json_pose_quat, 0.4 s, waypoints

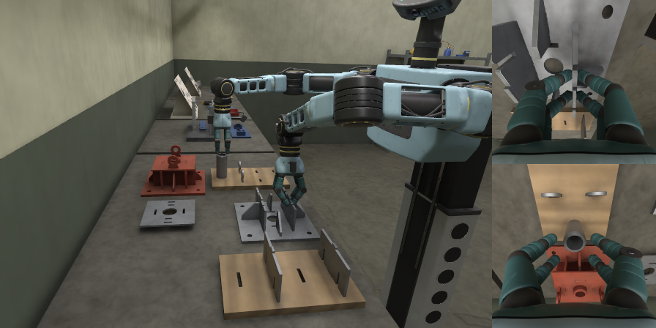R 575 -316 137, 0 0 -100, 2 100 0, 46, tips 19 -31 131, 19 31 131, -19 31 131, -19 -31 131. L 399 1 70, 1 21 -98, -100 2 0, 2, tips 19 10 130, 19 -8 131, -19 -8 131, -19 10 131. Base. Camera 659 820 498, -14 -93 -35, -99 14 3
{"right": {"position": [0.575, -0.316, 0.137], "rotation": [0.001, -0.010, -1.000, 0.000], "gripper": 0.046, "thumb": [0.019, -0.031, 0.131], "index": [0.019, 0.031, 0.131], "middle": [-0.019, 0.031, 0.131], "ring": [-0.019, -0.031, 0.131]}, "left": {"position": [0.399, 0.001, 0.070], "rotation": [0.077, -0.697, 0.709, 0.073], "gripper": 0.002, "thumb": [0.019, 0.010, 0.130], "index": [0.019, -0.008, 0.131], "middle": [-0.019, -0.008, 0.131], "ring": [-0.019, 0.010, 0.131]}, "base": [0.000, 0.000, 0.000]}

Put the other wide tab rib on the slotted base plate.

{"left": {"position": [0.401, 0.005, 0.090], "rotation": [0.077, -0.697, 0.709, 0.074], "gripper": 0.030, "thumb": [0.019, 0.022, 0.131], "index": [0.019, -0.024, 0.130], "middle": [-0.019, -0.023, 0.130], "ring": [-0.019, 0.023, 0.131]}}
